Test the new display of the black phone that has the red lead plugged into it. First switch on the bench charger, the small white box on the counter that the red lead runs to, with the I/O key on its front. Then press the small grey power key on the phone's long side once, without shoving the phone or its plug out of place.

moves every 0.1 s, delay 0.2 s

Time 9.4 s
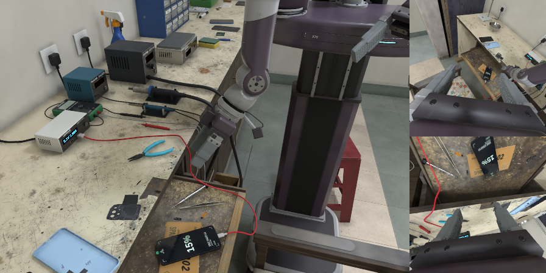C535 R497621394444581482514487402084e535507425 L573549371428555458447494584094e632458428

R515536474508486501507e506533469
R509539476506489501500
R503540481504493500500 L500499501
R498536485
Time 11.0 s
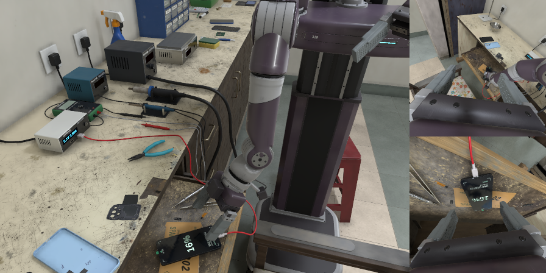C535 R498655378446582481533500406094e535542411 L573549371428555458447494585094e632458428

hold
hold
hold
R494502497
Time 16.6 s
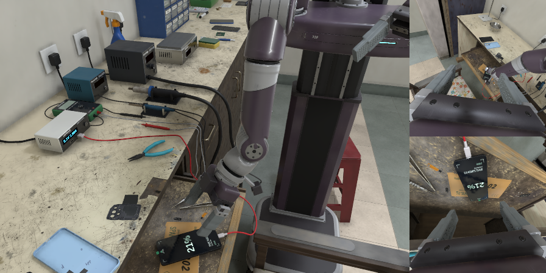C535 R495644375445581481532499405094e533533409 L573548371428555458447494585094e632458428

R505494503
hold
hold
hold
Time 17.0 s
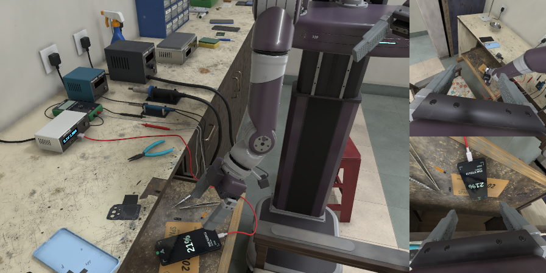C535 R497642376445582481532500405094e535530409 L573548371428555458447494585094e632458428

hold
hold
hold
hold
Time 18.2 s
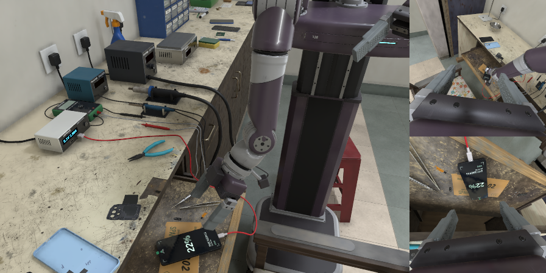C535 R497642376445582481532500405094e535530409 L573548371428555458447494585094e632458428

hold
hold
hold
hold
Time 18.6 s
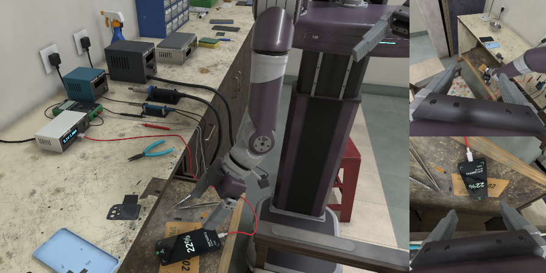C535 R497642376445582481532500405094e535530409 L573548371428555458447494585094e632458428

done
